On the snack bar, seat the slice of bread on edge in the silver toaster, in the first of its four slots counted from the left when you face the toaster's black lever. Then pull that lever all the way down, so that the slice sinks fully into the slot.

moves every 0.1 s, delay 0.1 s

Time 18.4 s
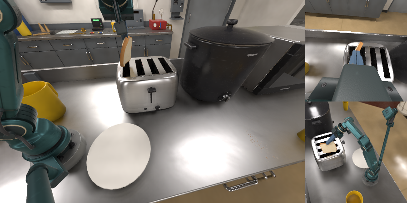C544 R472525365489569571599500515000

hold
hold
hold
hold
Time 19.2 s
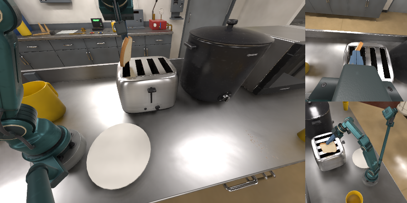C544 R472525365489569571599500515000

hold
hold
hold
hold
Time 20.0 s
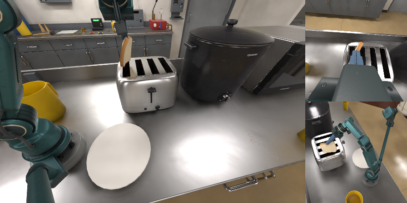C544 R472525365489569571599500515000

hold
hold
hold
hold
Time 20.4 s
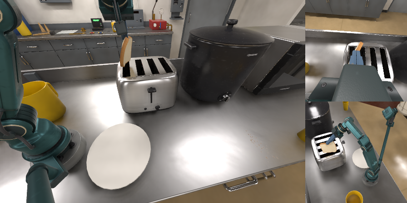C544 R472525365489569571599500515000

hold
hold
hold
hold
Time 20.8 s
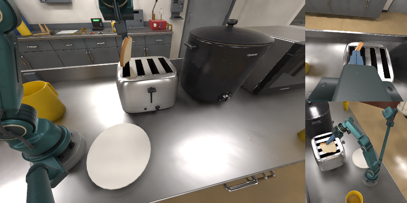C544 R472525365489569571599500515000

hold
hold
hold
hold
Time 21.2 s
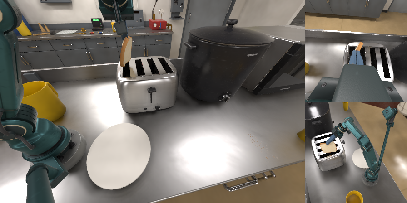C544 R472525365489569571599500515000

hold
hold
hold
hold
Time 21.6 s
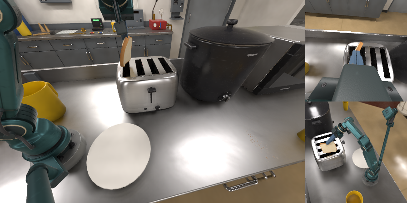C544 R472525365489569571599500515000

hold
R500501500502497501500
R500502500504495501500
R500503500505493502500
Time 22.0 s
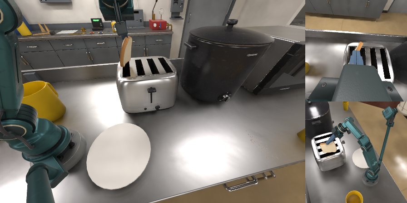C544 R472525365488569572599500517000

R499502500506492502500
R499502500506492502500
R500502500506492501500
R500502500506492501500
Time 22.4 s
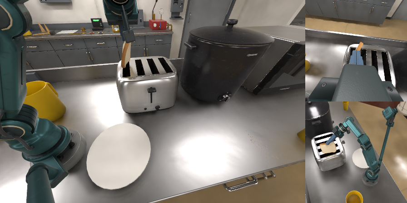C544 R472526365480564575597501525000

R500502500506492502500
R499502500506492502500
R499503500506492502500
R500503499506492502500
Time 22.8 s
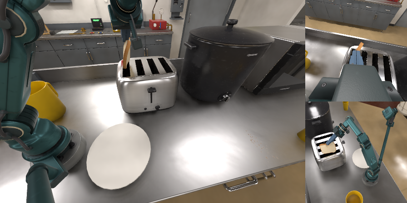C544 R472526365472558576594501534000

R500502499505492501500
R500501500504494501500
hold
hold
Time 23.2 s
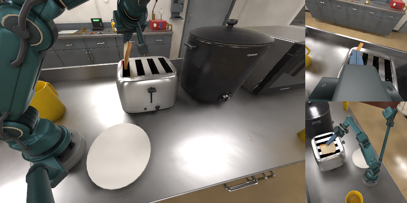C544 R472527365465553577591500542000

hold
hold
hold
hold
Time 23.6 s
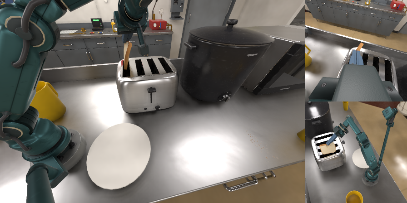C544 R472527365464553577591500542000

hold
hold
hold
hold
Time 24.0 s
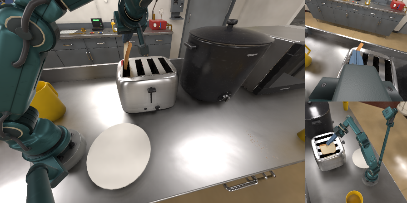C544 R472527365464553577591500542000

hold
hold
hold
hold
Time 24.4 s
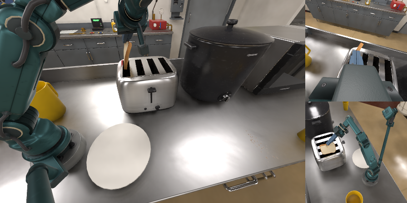C544 R472527365464553577591500542000

hold
hold
hold
hold
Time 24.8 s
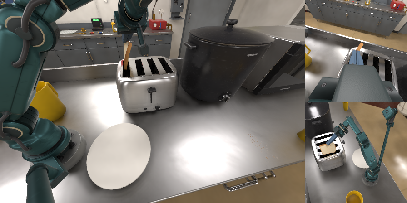C544 R472527365464553577591500542000

hold
hold
hold
hold
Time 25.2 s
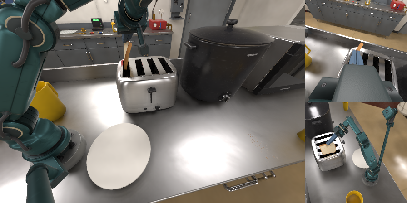C544 R472527365464553577591500542000

hold
hold
hold
hold
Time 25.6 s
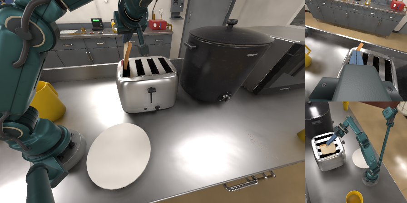C544 R472527365464553577591500542000

hold
hold
hold
hold
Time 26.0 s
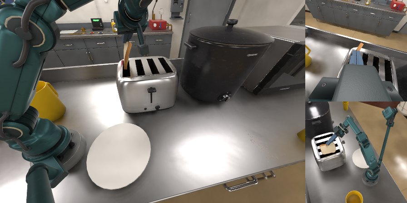C544 R472527365464553577591500542000

hold
hold
hold
hold
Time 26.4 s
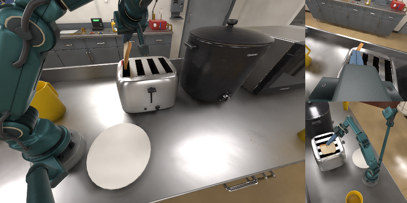C544 R472527365464553577591500542000

hold
hold
hold
hold
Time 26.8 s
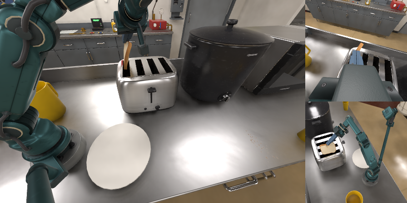C544 R472527365464553577591500542000

hold
hold
hold
hold
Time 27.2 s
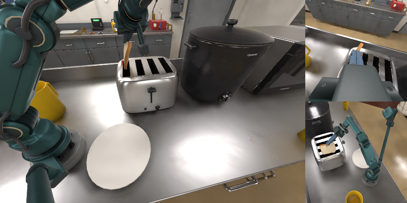C544 R472527365464553577591500542000

hold
hold
hold
hold
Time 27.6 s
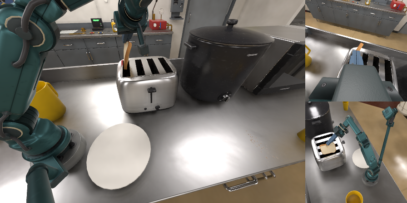C544 R472527365464553577591500542000

hold
hold
hold
hold
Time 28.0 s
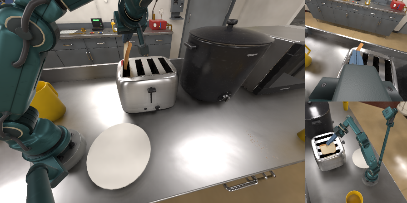C544 R472527365464553577591500542000

hold
hold
hold
hold
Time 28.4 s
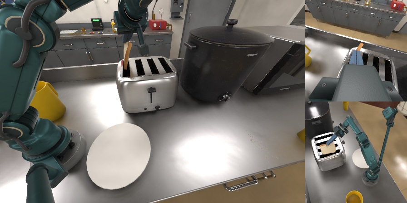C544 R472527365464553577591500542000

hold
hold
hold
hold
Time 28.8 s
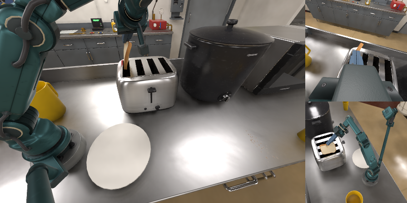C544 R472527365464553577591500542000

hold
hold
hold
hold
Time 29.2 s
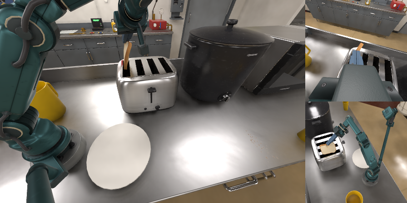C544 R472527365464553577591500542000

hold
hold
hold
hold
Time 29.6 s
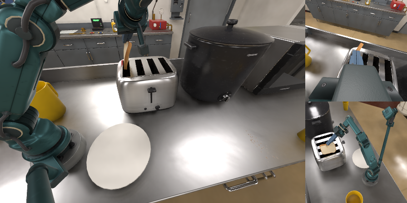C544 R472527365464553577591500542000

hold
hold
hold
hold
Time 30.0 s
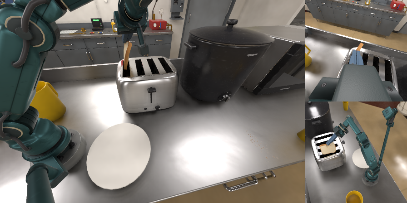C544 R472527365464553577591500542000

hold
hold
hold
hold
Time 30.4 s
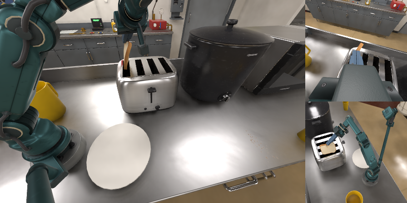C544 R472527365464553577591500542000

hold
hold
hold
hold
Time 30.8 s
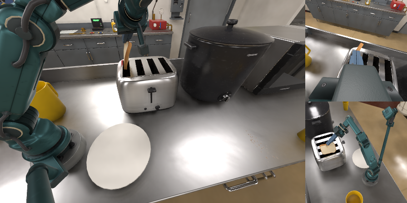C544 R472527365464553577591500542000

hold
hold
hold
hold
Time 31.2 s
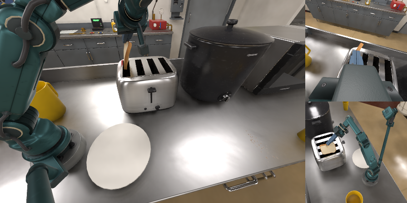C544 R472527365464553577591500542000

hold
hold
hold
hold
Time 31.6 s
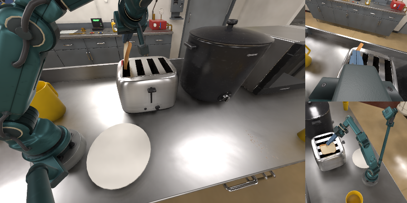C544 R472527365464553577591500542000

hold
hold
hold
hold
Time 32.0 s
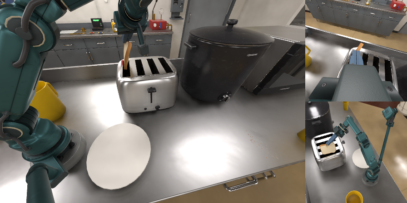C544 R472527365464553577591500542000

hold
hold
hold
hold
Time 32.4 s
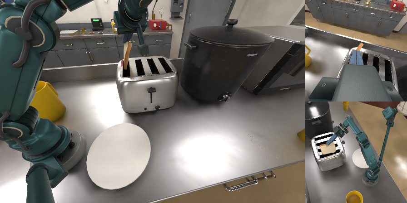C544 R472527365464553577591500542000

hold
hold
hold
hold
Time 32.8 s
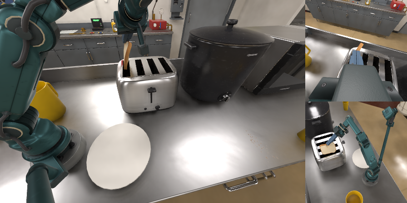C544 R472527365464553577591500542000

hold
hold
hold
hold
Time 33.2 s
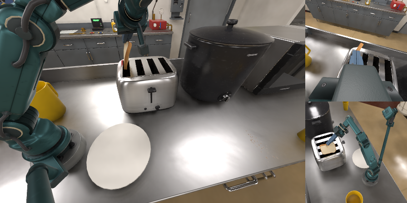C544 R472527365464553577591500542000

hold
hold
hold
hold
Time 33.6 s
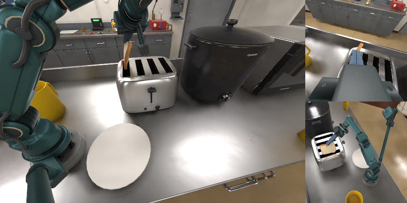C544 R472527365464553577591500542000

hold
hold
hold
R499501500502498501500
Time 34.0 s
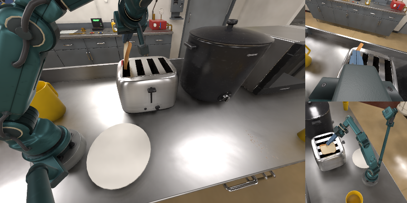C544 R472527365464553577591500542000

R499502500505496503500
R499502499507494504500
R500503499507494503500
R499505499502496501500
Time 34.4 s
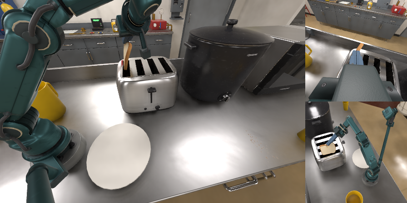C544 R472528365460549578589500545000

R499509500497497498500
R498512500493499496500
R498514500491499495500
R497516499490500495500
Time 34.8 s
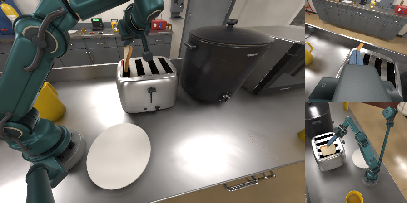C544 R471531365458551575587500549000

R496519499490500494500
R494521498490500494500
R492523498490500494500
R491525498490500494500
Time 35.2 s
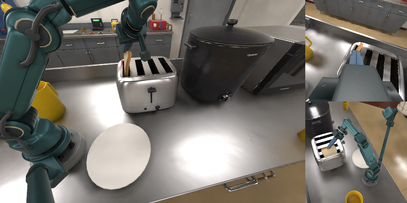C544 R470537364461561569587500549000

R491526498490500494500
R494525498
R497522499495500498500
R499515499
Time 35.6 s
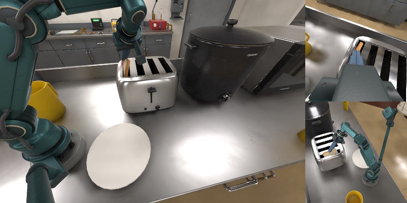C544 R467545364465570562587500549000

R499507500499500500526
hold
hold
R500500500
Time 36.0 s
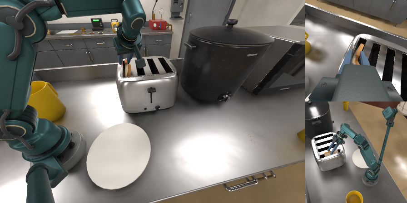C544 R467548364465571562587500549026

hold
hold
hold
hold
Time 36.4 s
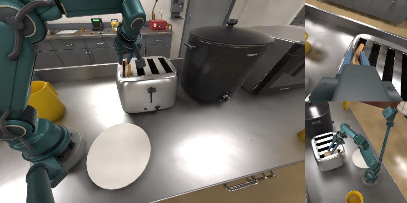C544 R467548364465571562587500549026

R504493490
R508486480500500500503
R513483472501501500500
R517486468501503500490
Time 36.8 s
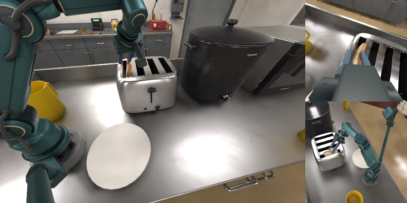C544 R469545360465571562587500549029

R521492466501504500500
R525498465501506500495
R528503463501507501500
R531506462502508501495
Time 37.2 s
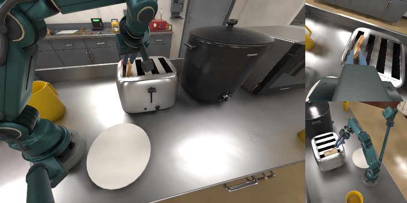C544 R476543349469570565590500544014

R534508460502509501500
R536512461502510501500
R537519467503512501500
R535526476503513501500
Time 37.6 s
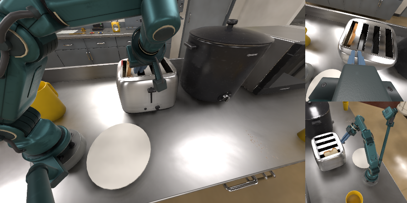C544 R487546336474567569594500535008

R531531488503513501500
R525531498502511501503
R516523502501507500503
R508513502500504500503
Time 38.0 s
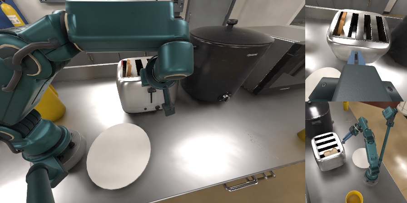C544 R497555332483564575598500522011

R502505500500502500496
hold
R500500500
hold
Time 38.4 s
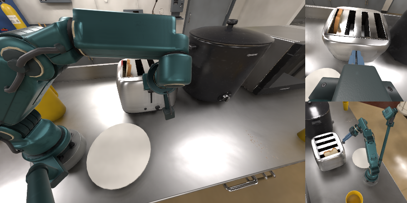C544 R498557332485564575598500519004

hold
hold
R500507501
R500514502
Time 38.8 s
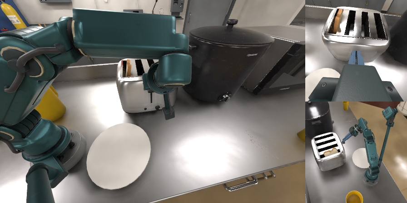C544 R498557332485564575598500519004

R500521502
R500523501
R500525500
R500527500
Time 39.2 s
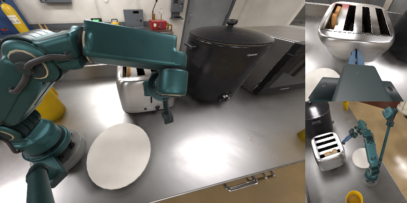C544 R498564333485564575598500519004

R500530499
R500531500
R500530500
R500526500
